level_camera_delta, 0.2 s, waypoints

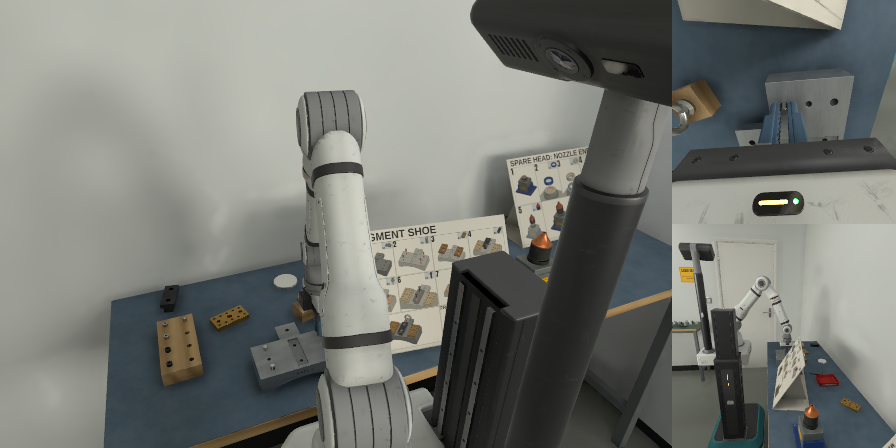R -41 742 847, -1 100 1, 38 1 -93, 8. Base. Camera 806, 0 47 88, 100 0 0

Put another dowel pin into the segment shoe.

R501505500500500500492
